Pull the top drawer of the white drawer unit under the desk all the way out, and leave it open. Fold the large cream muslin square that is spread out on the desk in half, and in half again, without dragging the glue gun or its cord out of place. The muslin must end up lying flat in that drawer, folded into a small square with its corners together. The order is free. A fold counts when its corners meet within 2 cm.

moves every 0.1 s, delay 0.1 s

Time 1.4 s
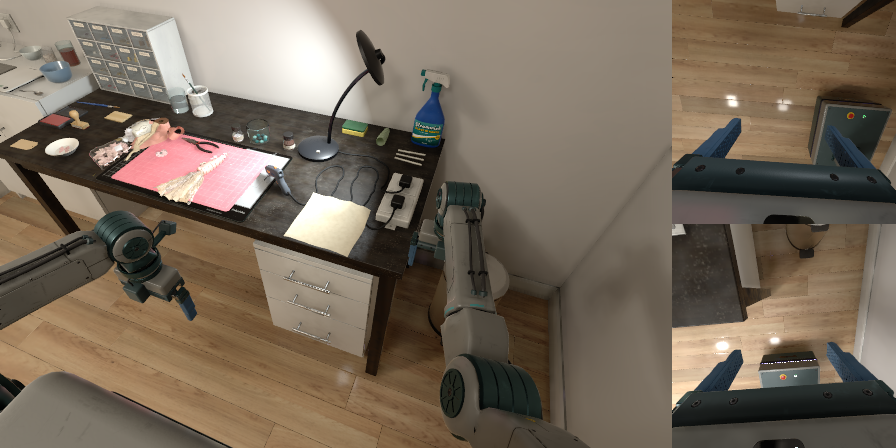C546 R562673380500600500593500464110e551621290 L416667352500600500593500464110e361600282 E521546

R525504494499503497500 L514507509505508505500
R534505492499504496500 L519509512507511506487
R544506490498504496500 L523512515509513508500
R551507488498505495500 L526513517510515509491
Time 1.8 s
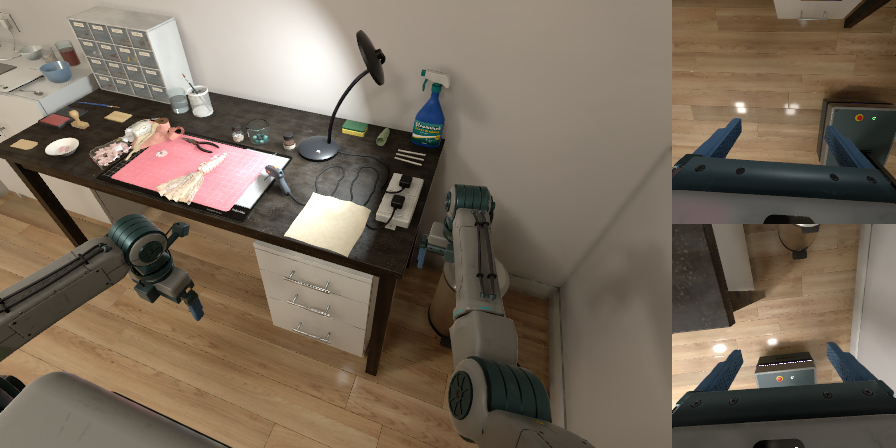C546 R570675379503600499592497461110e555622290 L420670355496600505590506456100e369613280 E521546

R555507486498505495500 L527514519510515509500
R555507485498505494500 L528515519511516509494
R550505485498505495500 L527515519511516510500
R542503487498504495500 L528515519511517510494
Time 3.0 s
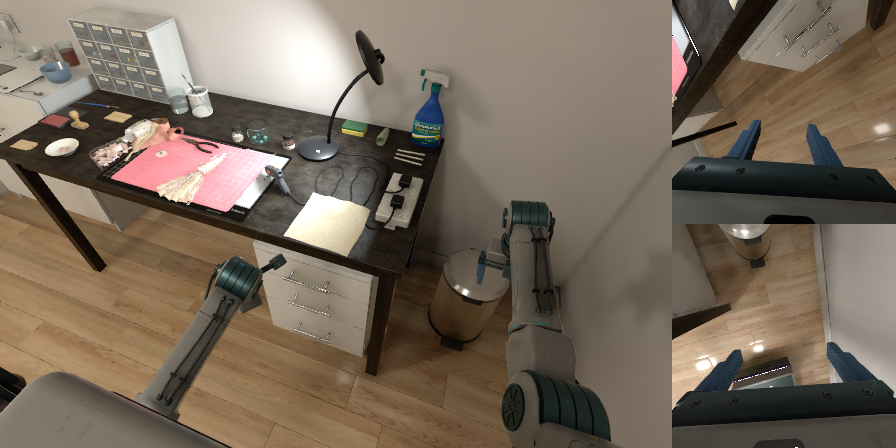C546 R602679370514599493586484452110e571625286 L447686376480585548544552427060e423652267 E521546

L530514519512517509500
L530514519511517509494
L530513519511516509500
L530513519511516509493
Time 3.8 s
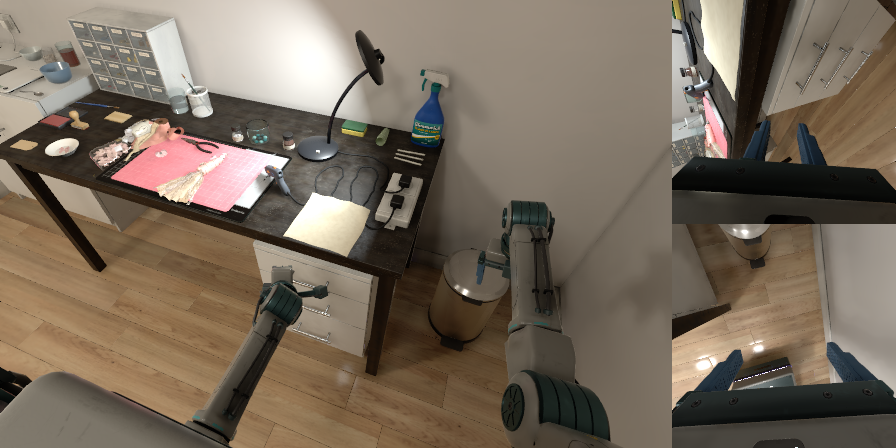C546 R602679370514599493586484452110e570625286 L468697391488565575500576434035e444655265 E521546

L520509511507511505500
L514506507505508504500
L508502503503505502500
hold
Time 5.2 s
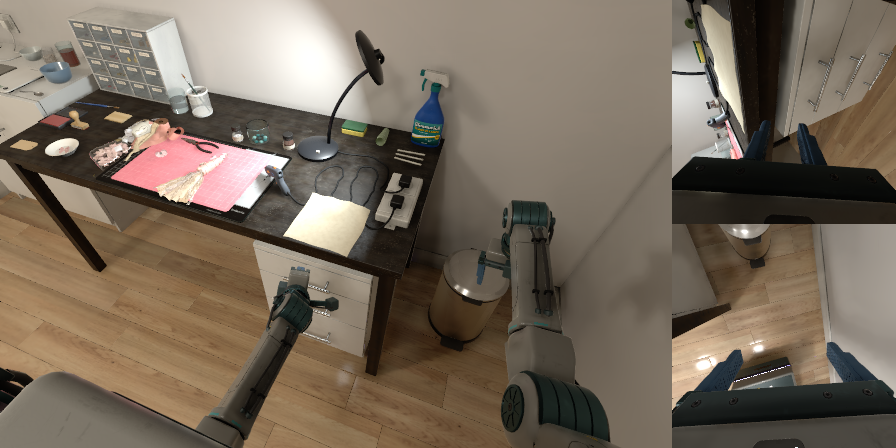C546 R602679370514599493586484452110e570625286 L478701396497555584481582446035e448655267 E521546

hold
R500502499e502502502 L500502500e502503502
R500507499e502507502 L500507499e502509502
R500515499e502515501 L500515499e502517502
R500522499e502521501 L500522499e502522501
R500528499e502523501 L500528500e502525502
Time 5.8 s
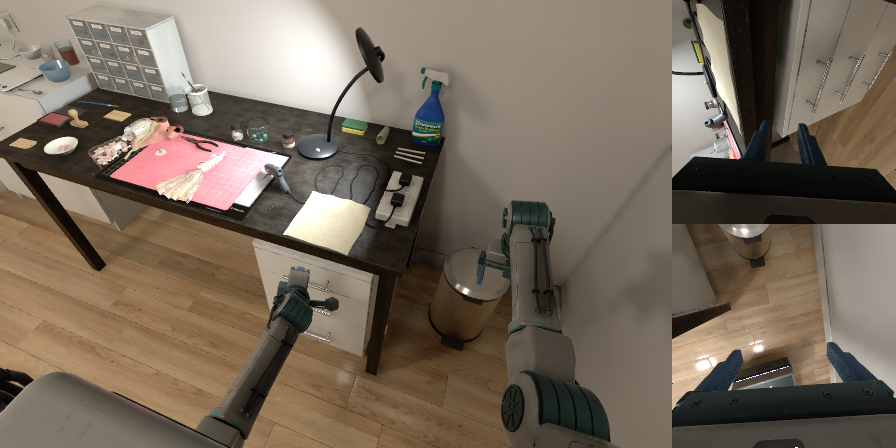C546 R602679370514599493586484452110e570625286 L478701397497555584481582446035e448655267 E521546

R500529499e502524501 L500529500e502525502
R500528499e502524501 L500528499e502525502
R500525499e502524501 L500525499e502525501
R500524498e502524501 L500524499e502525501
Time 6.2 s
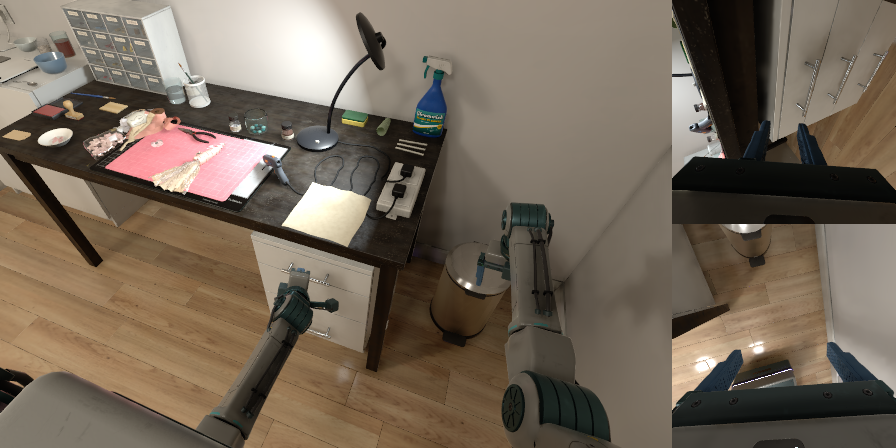C546 R602680370514599493586484452110e570625286 L478703397497555584481582446035e448655267 E521546

R500522499e502523501 L500522499e501525501
R500522499e502523501 L500522499e501525501
R500522499e501523502 L500522499e501525501
R500524499e501523501 L500524499e501525501
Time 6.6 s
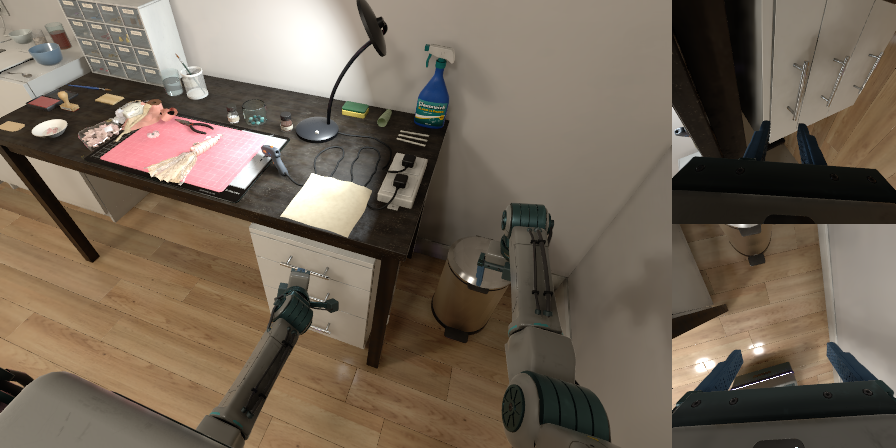C546 R602680370514599493586484452110e571627286 L478703397497555584481582446035e448656267 E521546

R500524499e501523501 L500524499e502525502
R500523499e501523501 L500523500e501525501
R500523499e501523501 L500522500e501525501
R500522499e501523501 L500521500e501525501
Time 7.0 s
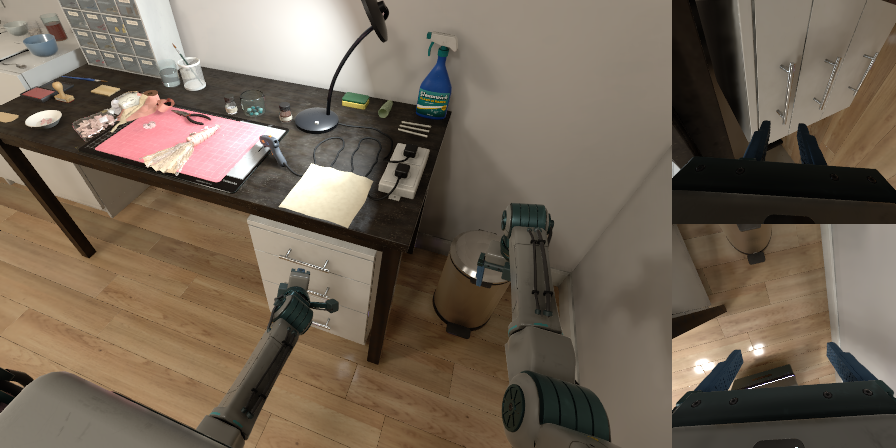C546 R602680370514599493586484452110e571627286 L478703397497555584481582446035e448656267 E521546

R500519499e501523501 L500518499e501525500
R500512499e501519502 L500513499e501520500
hold
hold
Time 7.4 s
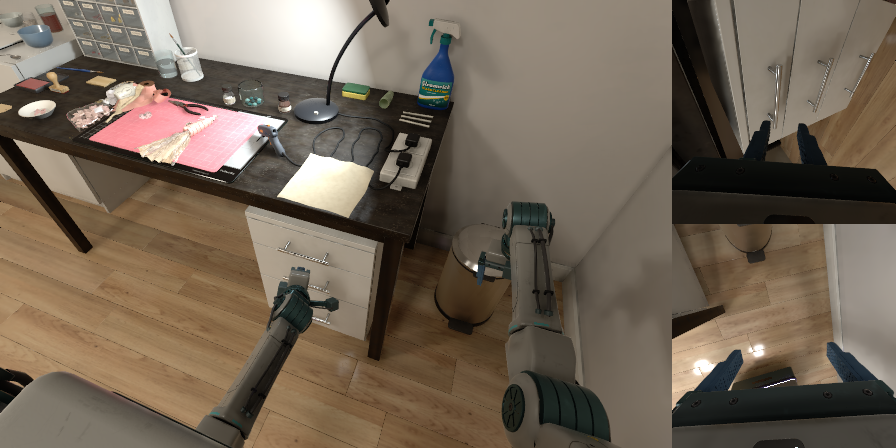C546 R602679370514599493586484452110e570625286 L478702397497555584481582446035e448655267 E521546

hold
hold
hold
L502503511
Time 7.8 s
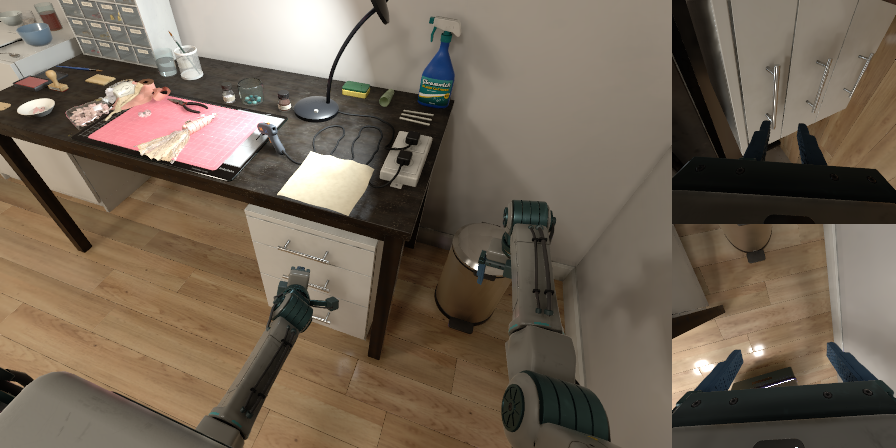C546 R602678370514599493586484452110e570625286 L478701397497555584481582446035e448655267 E521546

L503508523
L505514537
L506518544500499500500
L506519546
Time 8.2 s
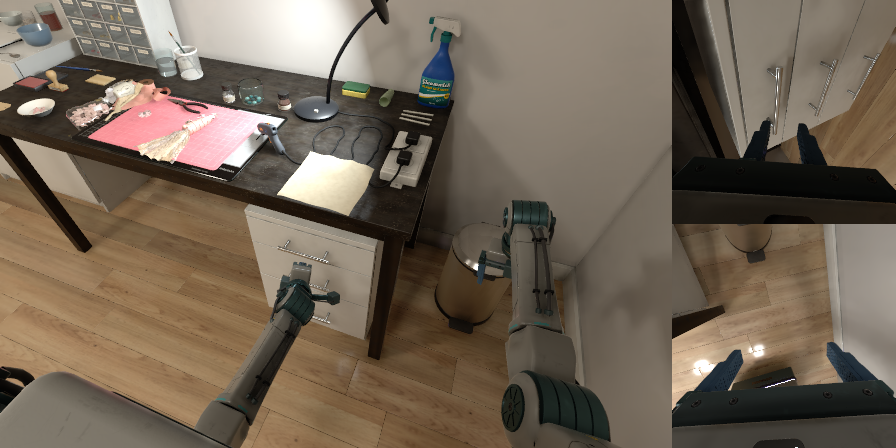C546 R602678370514599493586484452110e570625286 L479704404497555584481582446035e450654275 E521546

L506518544
L504517538
L502515531
L500513523
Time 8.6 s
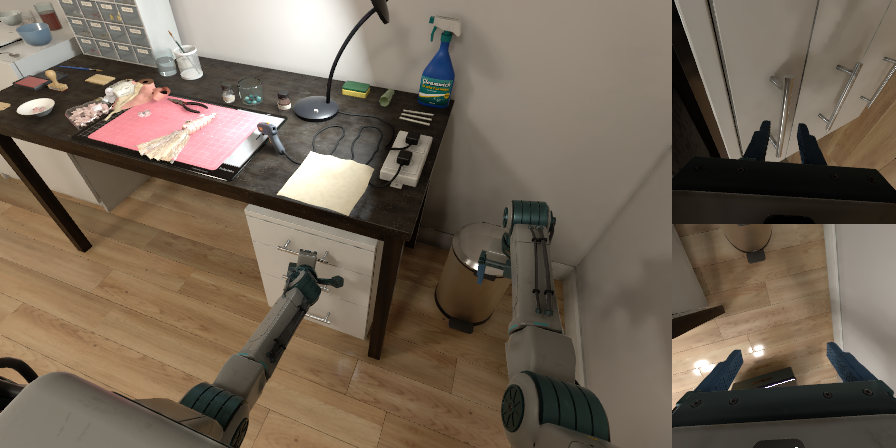C546 R602679370514599493586484452110e570625286 L481711418497554584481582446035e456649294 E521546

L500510517
R500499499 L500506511
L500503506
L500500502
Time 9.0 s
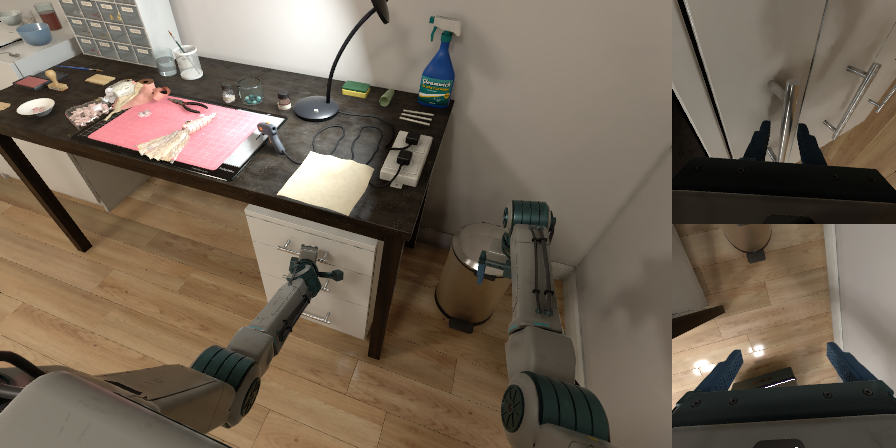C546 R602679370514599493586484452110e570626286 L481716427497555584481582446035e459644305 E521546

hold
hold
L500497499501500500484
hold
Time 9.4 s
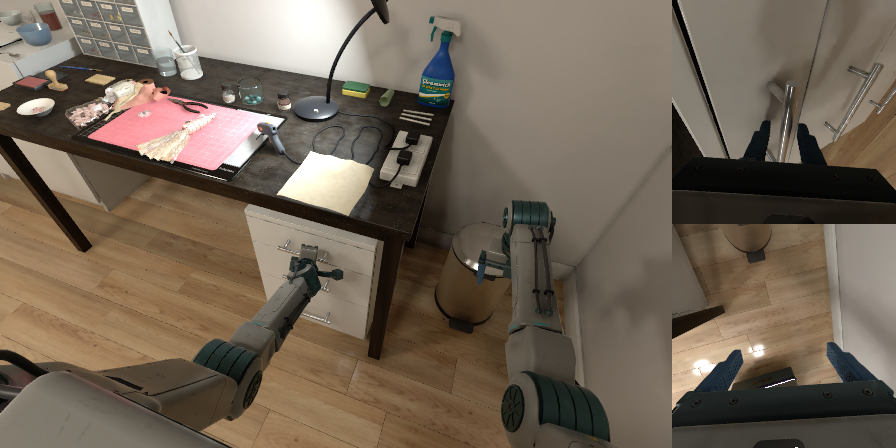C546 R602679370514599493586484452110e570625286 L481717428497555584481582446035e460643306 E521546

L500498499
hold
hold
hold
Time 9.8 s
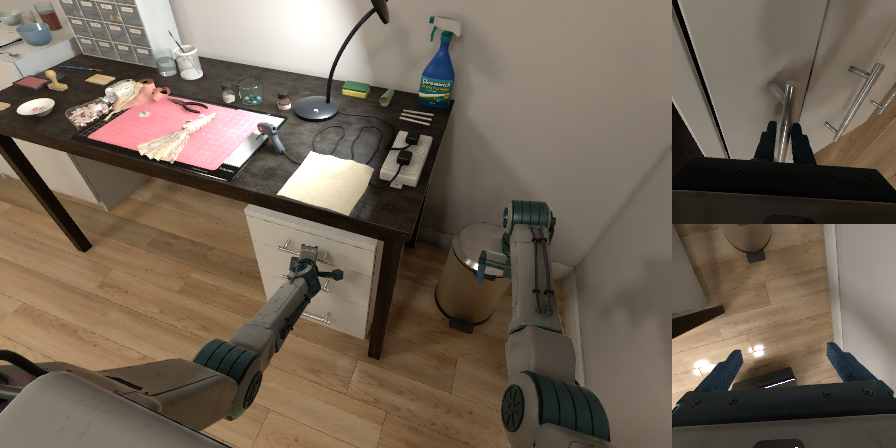C546 R602679370514599493586484452110e570625286 L481717428497554584481582446019e460643306 E521546

L500498499500500500490
hold
hold
hold
L500497499500500500496
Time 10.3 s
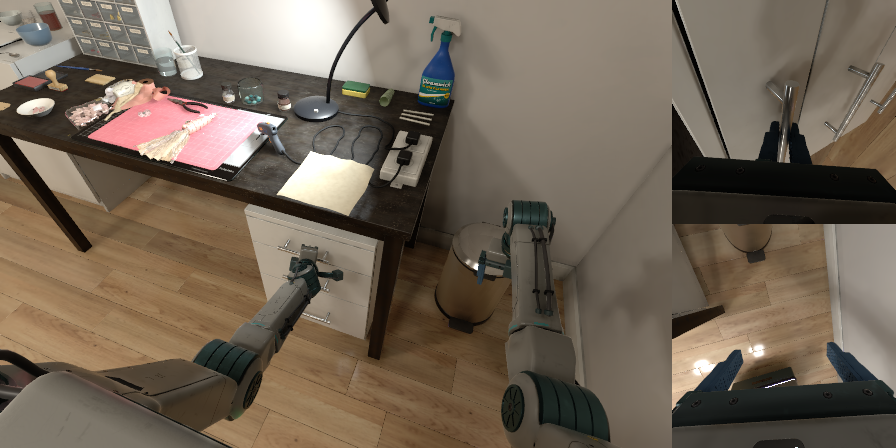C546 R602679370514599493586484452110e570625286 L481717428497554584481582447012e460643306 E521546

hold
hold
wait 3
L500496499
hold
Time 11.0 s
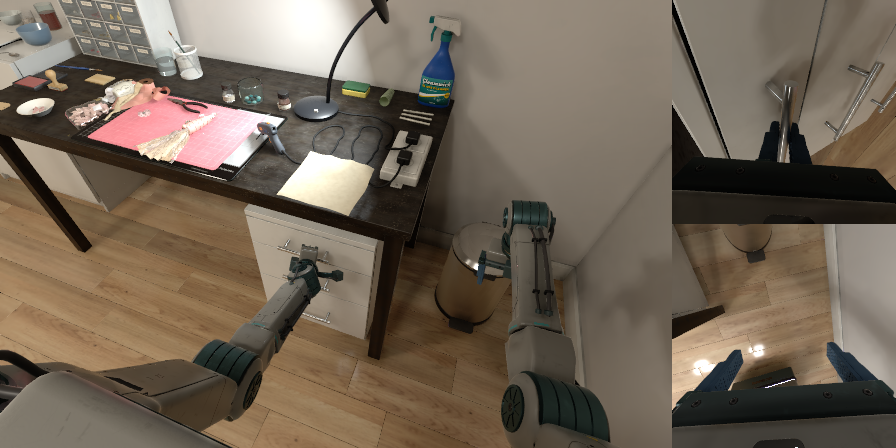C546 R602679370514599493586484452110e570625286 L481717428497554584480582447012e460643306 E521546

hold
hold
L497496492
L494496483
L488496468
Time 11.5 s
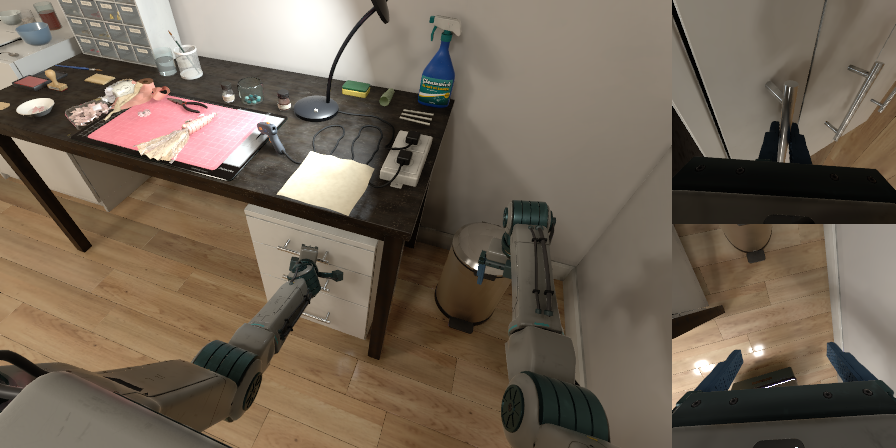C546 R602679370514599493586484452110e570625285 L481717427497554584480582447012e459643304 E521546

L484496456
L480496447500499499500
L479496444
L479496443
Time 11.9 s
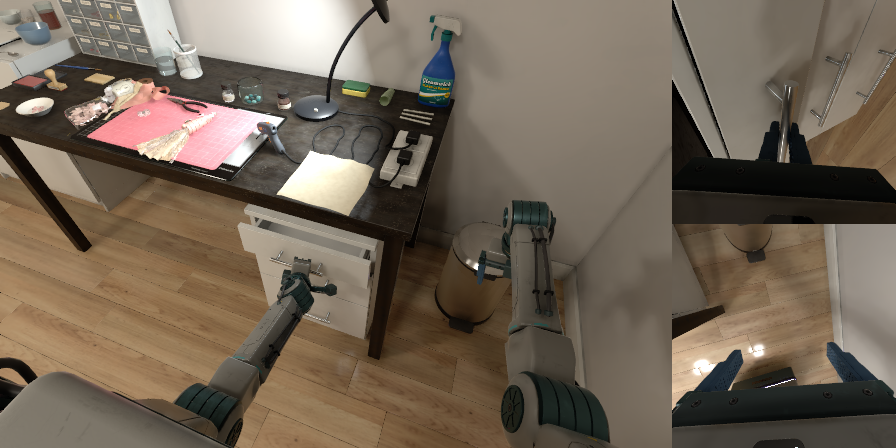C546 R602679370514599493586484452110e570626285 L476717414497554584480582446012e452651288 E521546

L479496442
L479496441
L479496441
L479496440
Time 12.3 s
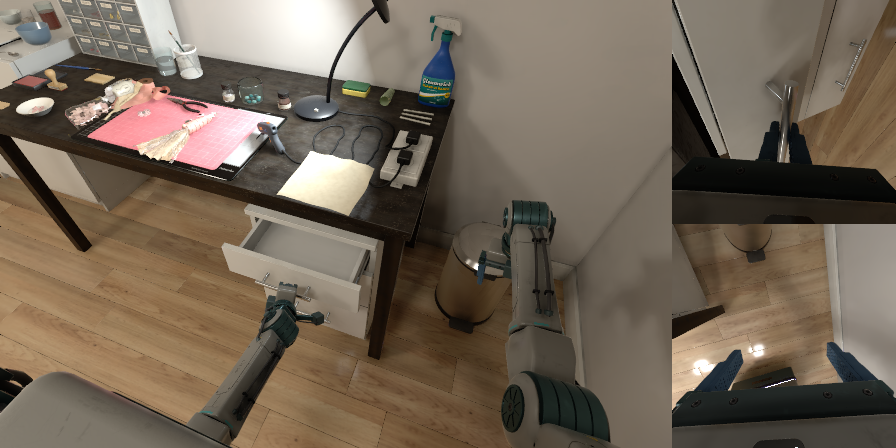C546 R602679370514599493586484452110e571625285 L468717393497554584480582446012e442655266 E521546

L479496441
L480496440
L480496440
L480496440
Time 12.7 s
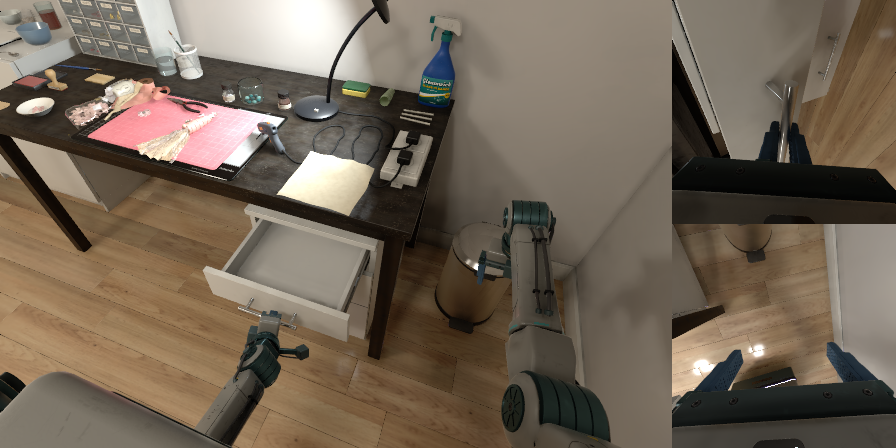C546 R602679370514599493586484452110e571625286 L460717372497554584480582446012e433654246 E521546

L480496440
L481496440
L481496441
L483496445
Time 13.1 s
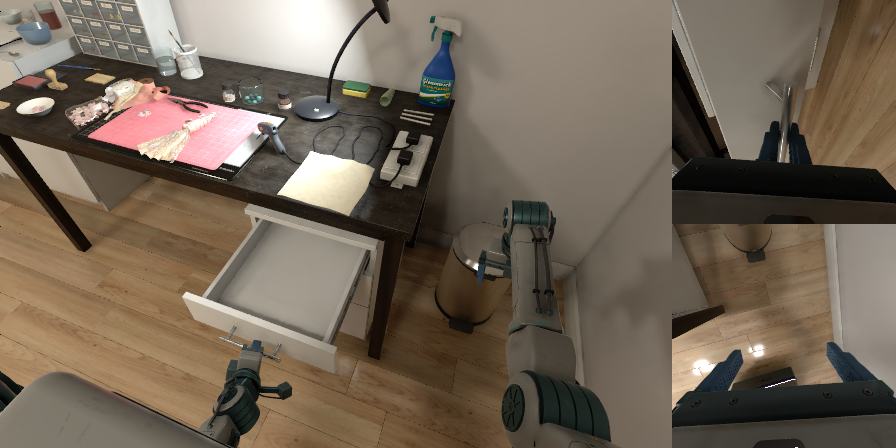C546 R602679370514599493586484452110e571625286 L453717352496554584480582447012e425649228 E521546

L485496451
L488496459
L491496466
L494496474
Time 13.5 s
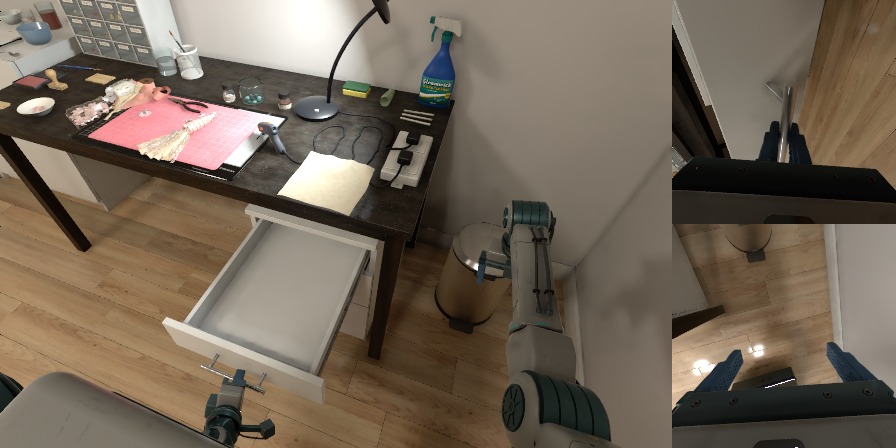C546 R603679370514599493586484452110e571625286 L446717335496554584480582447012e420642215 E521546

L497496481
L500496488
hold
L503496495
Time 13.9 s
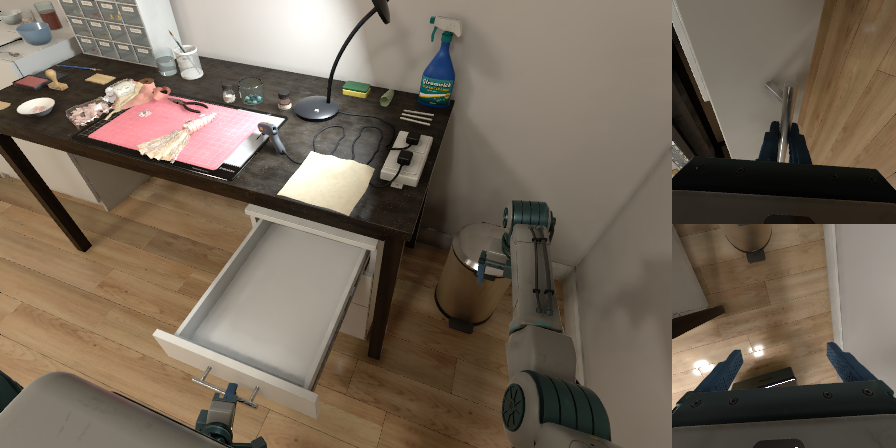C546 R603679370514599493586484452110e571625286 L444717329496554584480582447012e418639210 E521546

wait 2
L502496494
L502496492
L501496490
L501496489
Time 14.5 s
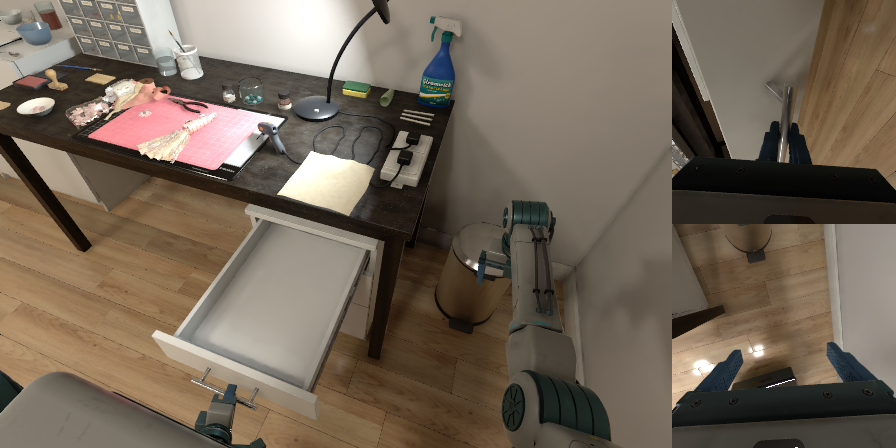C546 R603679370514599493586484452110e571625286 L443717328496554584480582447012e418639210 E521546

L501496489
L501496489
L501496490
L501496489
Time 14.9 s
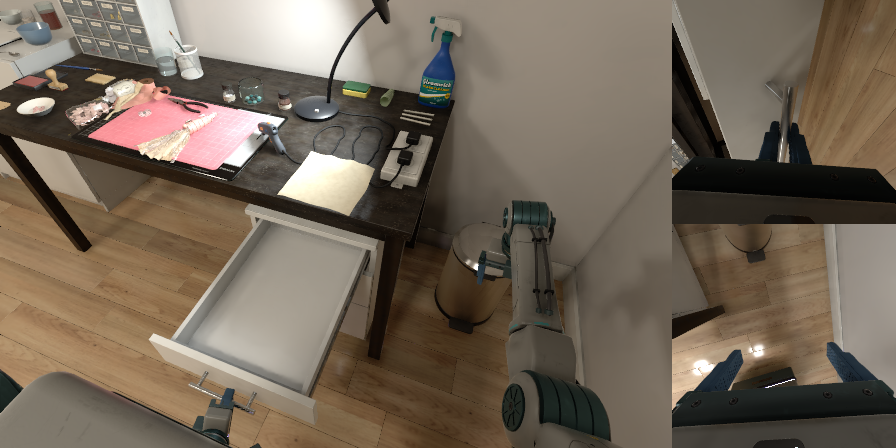C546 R603679370514599493586484452110e571625286 L443717326496554584480582447012e417637208 E521546

L501496489
L501496489
L501496489
L501496489
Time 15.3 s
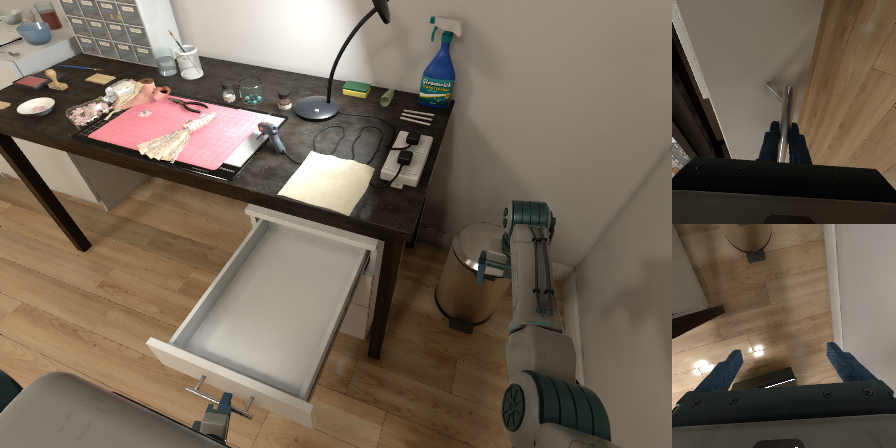C546 R603679370514599493586484452110e571625286 L442717323496554584480582447012e416636207 E521546

L501496489
L501496489
L501498499500500500500
hold
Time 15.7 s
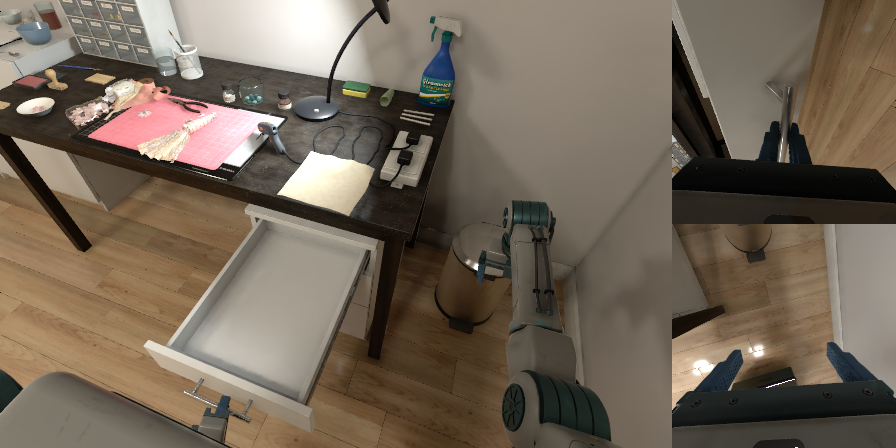C546 R603679370514599493586484452110e571625286 L441717322496554584480582447012e416635206 E521546

hold
hold
hold
hold
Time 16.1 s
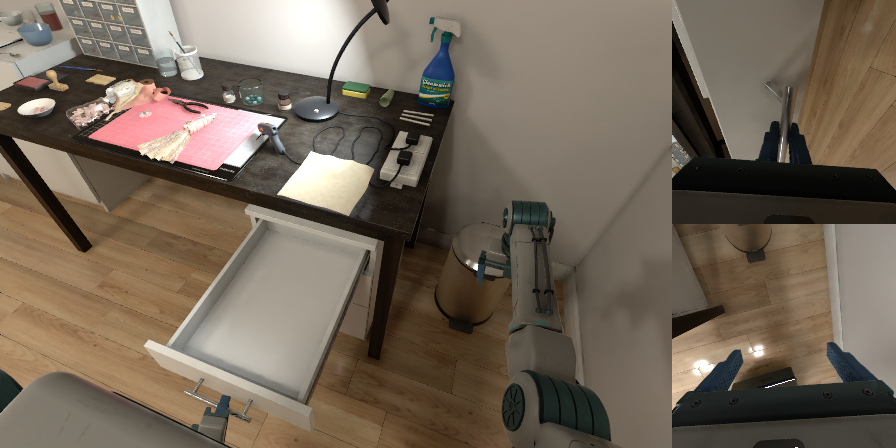C546 R602679370514599493586484452110e571625287 L441717322496554584479582447012e416636207 E521546

L501498499500500500507
hold
L501498499500500500513
L501498498
L501497497500500500522
L500495493
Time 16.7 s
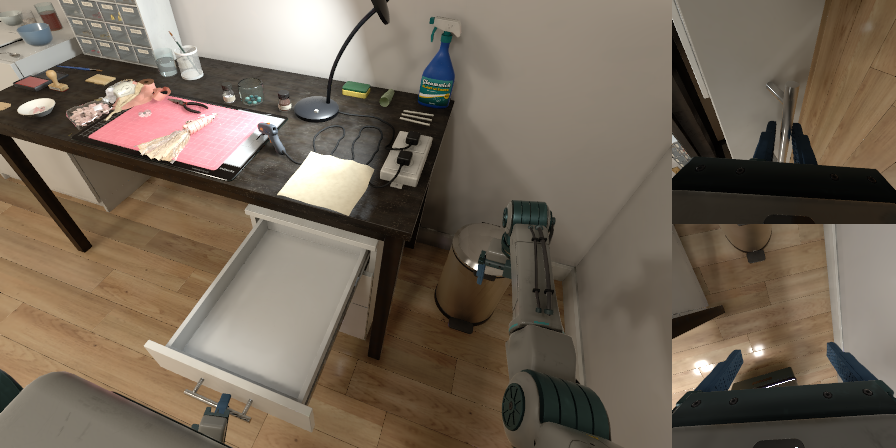C546 R602679371514599493586484452110e571625287 L441716322496554584479582447020e416636207 E521546

L500491490
L501484488
L501476488
L503465492
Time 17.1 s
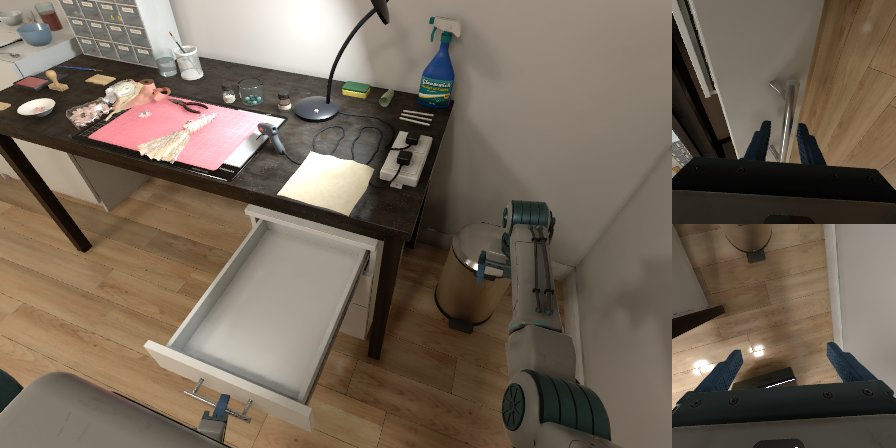C546 R602679371514599493586484452110e571625287 L441714320496554584479582447034e415634203 E521546

L504457498
L506451507499499499500
L509450515498498499500
L515454524495496498500
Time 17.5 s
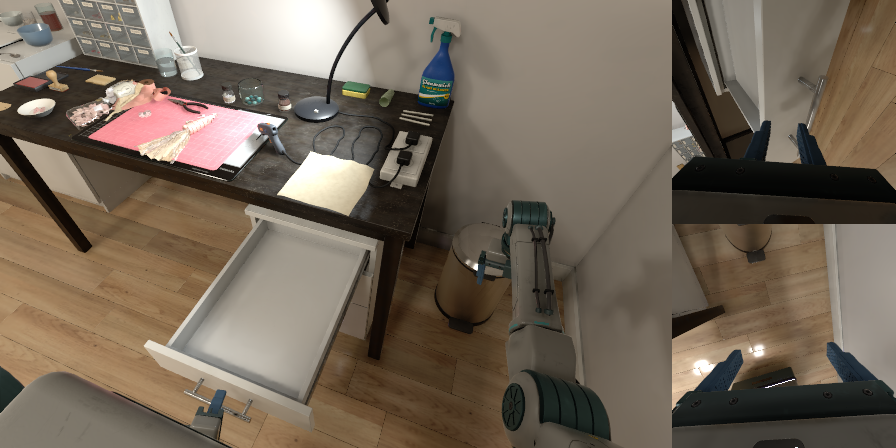C546 R602679371514599493586484452110e571625287 L442700319496554584480582446034e412629199 E521546

L522460531492495497500
L528466536488494496500
L532470539486493495497
L534471541485492494500
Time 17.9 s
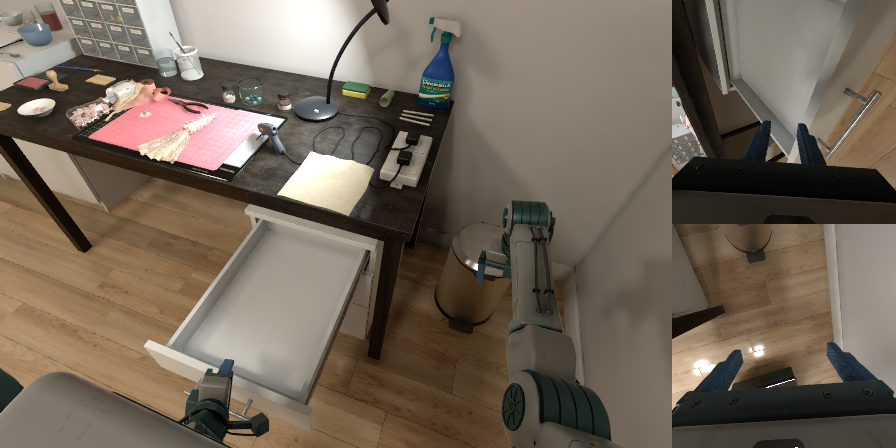C546 R602679371514599493586484452110e571625287 L449685329493562578486577438034e417635205 E521546

L535472542485492494500
L535472542484492494500
L535471542484492494500
L535471541485491494500
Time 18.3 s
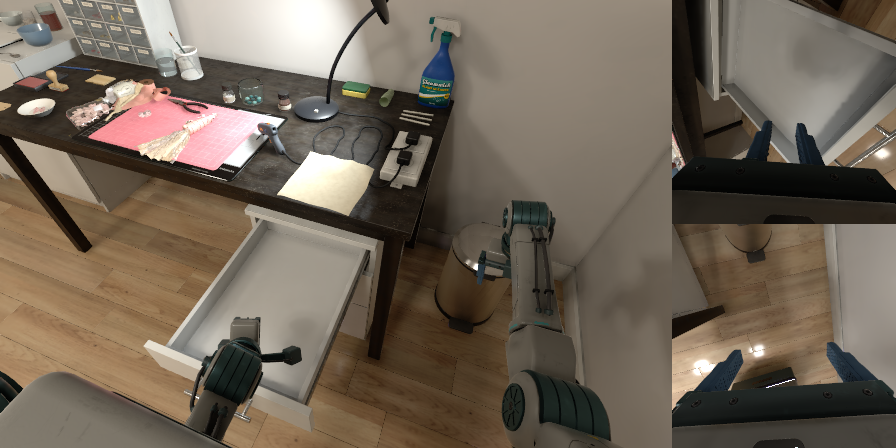C546 R602679370514599493586484452110e571625287 L461675344491576564498565424031e433649226 E521546

L535470541486491494500
L535469540487492493500
L535466539489492492500
L536464537491492490500
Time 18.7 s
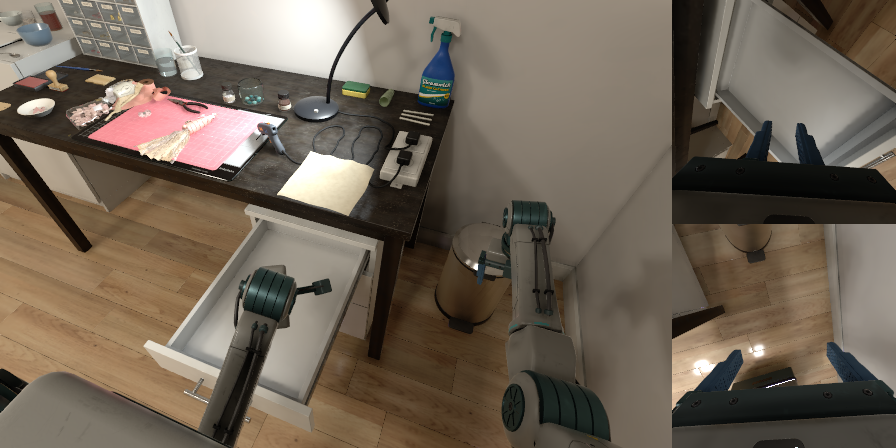C546 R602679370514599493586484452110e570625286 L474665359491587549511550414031e450656255 E521546

L537461536494492488503
L537460535495493487500
L537460535496493487500
L536463536496493488500
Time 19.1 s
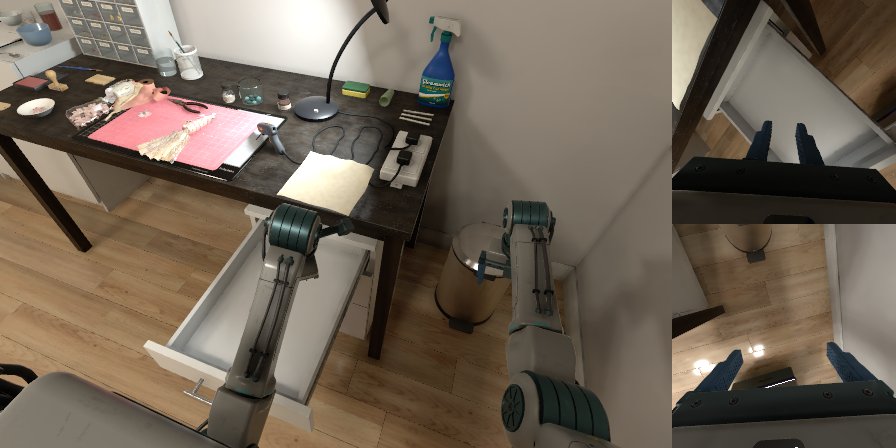C546 R602679370514599493586484452110e570625286 L487652372499592540526539411031e462652280 E521546

L534468536495494490500
L529478537494495493500
L524487538492496496500
L519496540490497498500
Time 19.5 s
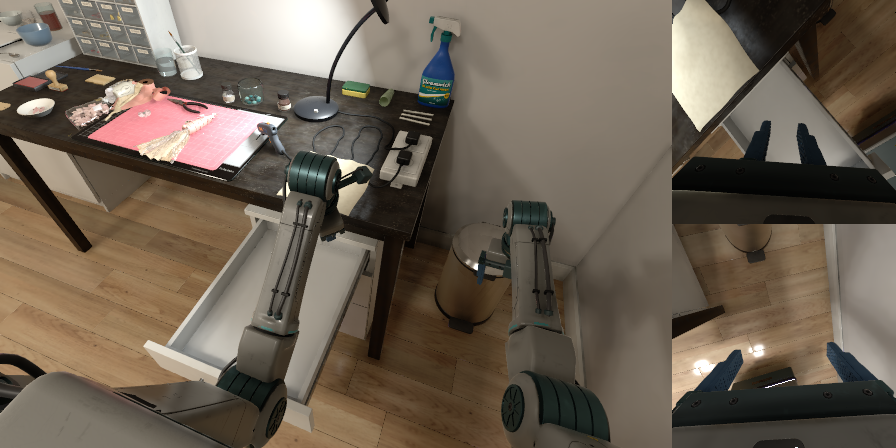C546 R602679370514599493586484452110e570625286 L499641386508594534537529412034e470644299 E521546

L517501540489498500500
L514505538489499502500
L512505534490500502500
L509504526492500502500
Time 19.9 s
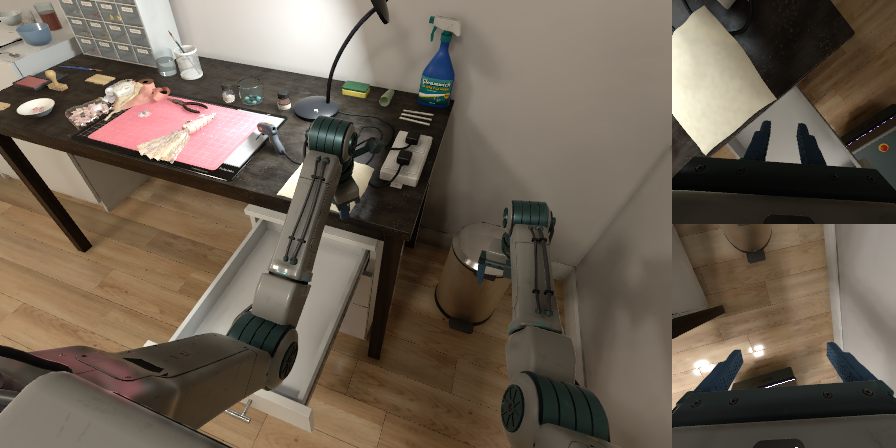C546 R602679370514599493586484452110e570625286 L506641400507598521540516410034e474633316 E521546

L507503519495500501500
L504501510
hold
L500499500500500500500
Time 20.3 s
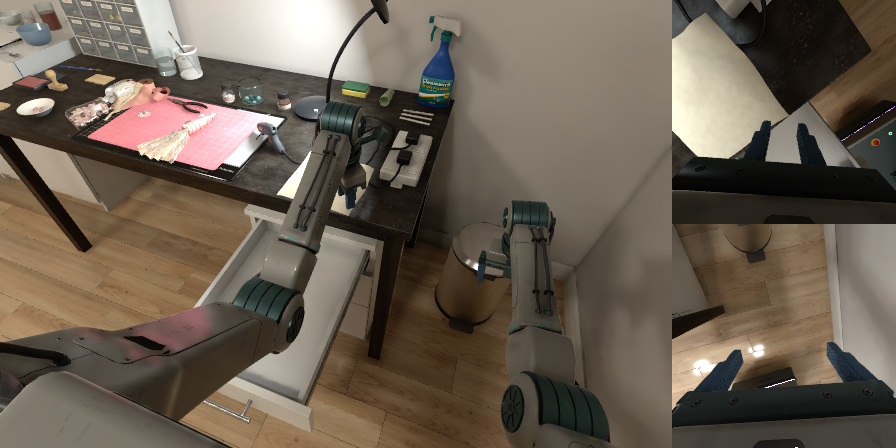C546 R602679370514599493586484452110e570626286 L509643408505599513540510409034e476626324 E521546

hold
hold
L500507501496500502500
L500515503492500504503
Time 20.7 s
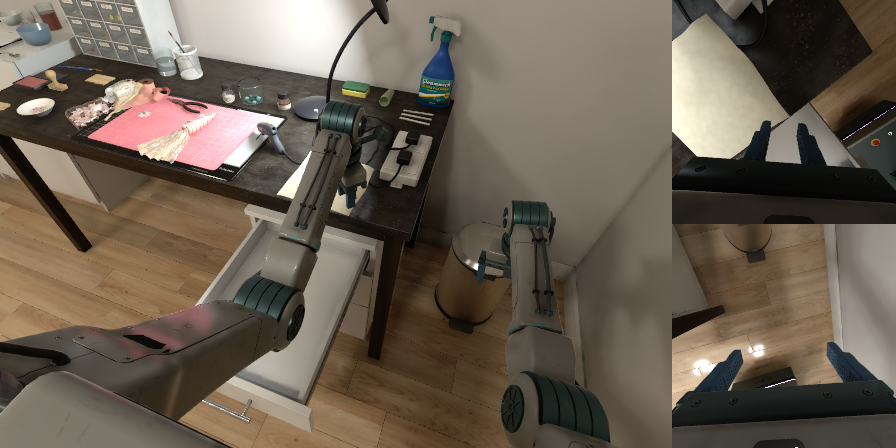C546 R602679370514599493586484452110e570626286 L509643408505599513540509409034e476626324 E521546

L500522504490500504500
L500524504491500503500
L500521502495500502500
L500515500
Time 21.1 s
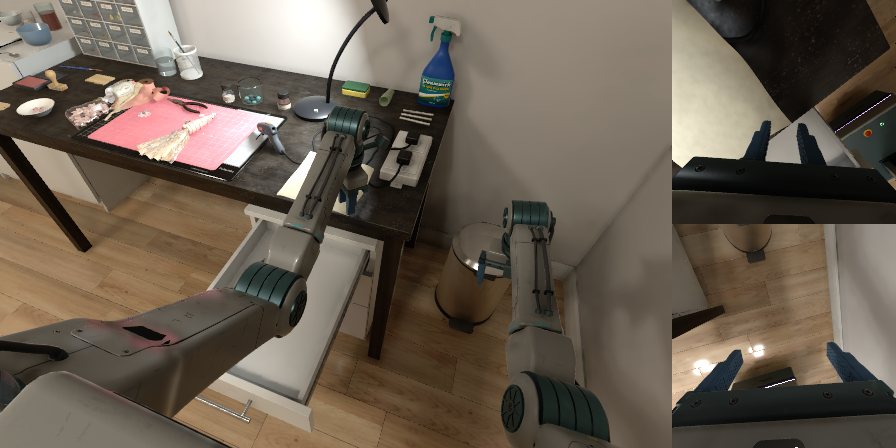C546 R602679370514599493586484452110e570625286 L509652410500600501540501408037e477622328 E521546

L500508499
L500503499500500500500
hold
hold
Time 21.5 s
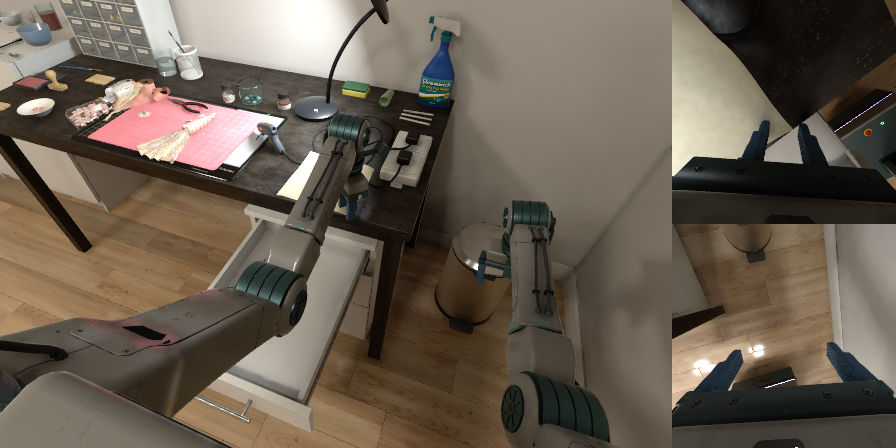C546 R602679370514599493586484452110e570626286 L509655410500600500540500408037e477621328 E521546

hold
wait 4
L500500499
hold
hold
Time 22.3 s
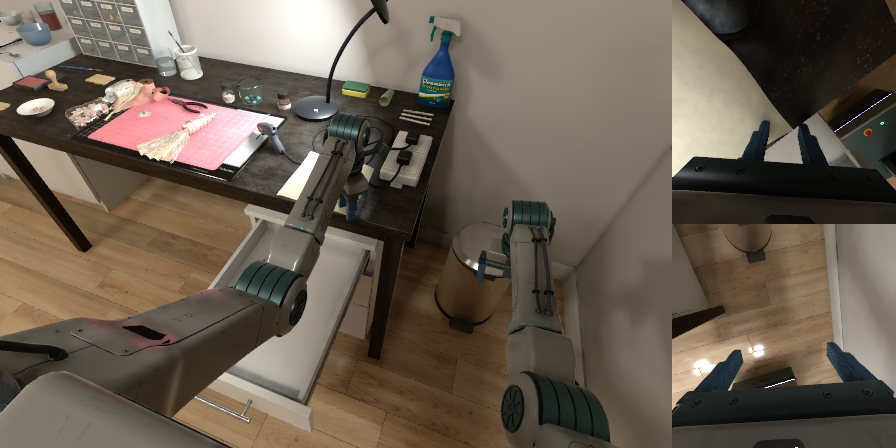C546 R602679370514599493586484452110e570626286 L509655410500600500540500408037e477621328 E521546

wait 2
L500500499
L500501499
hold
L499502499500500500492
L499502501
L498502503500500500485
L498502504
L497502504499500500486
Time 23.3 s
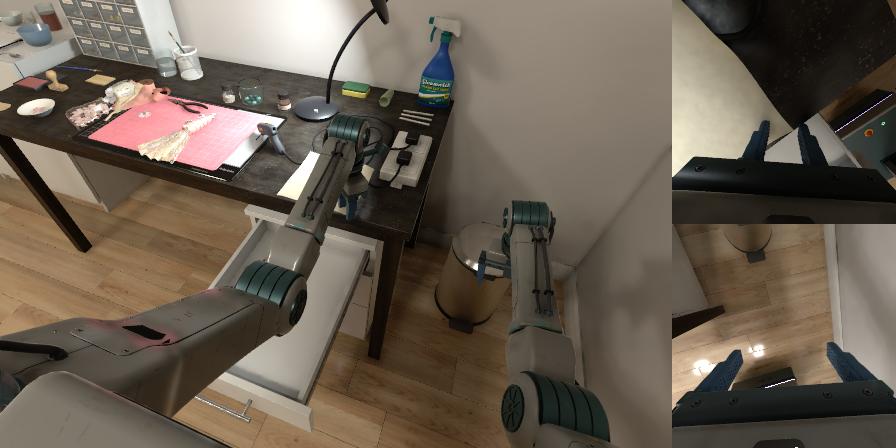C546 R602679370514599493586484452110e570626286 L509655411500600501540501408029e477621329 E521546

L497502504
L497502504500500500494
L498501504
L498501504500500500495
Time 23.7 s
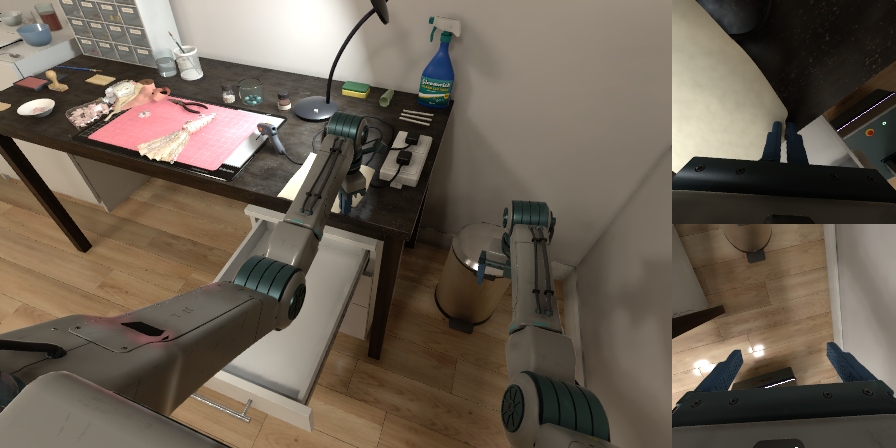C546 R602679370514599493586484452110e570625286 L508655413500600500540500408007e476620330 E521546

L498502504
L498502503
hold
L499501500
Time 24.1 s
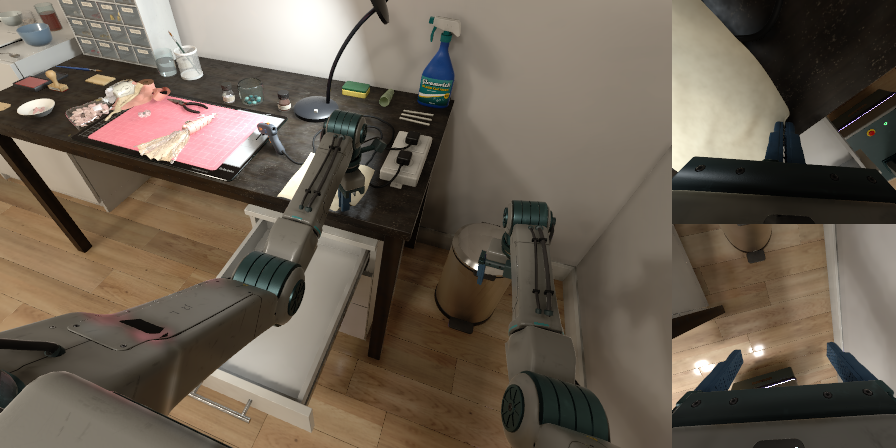C546 R602679370514599493586484452110e570625286 L508655415500600500540500408002e476619331 E521546

hold
hold
L498494500499496497500
L496485500499491495500
L493475501498486492500
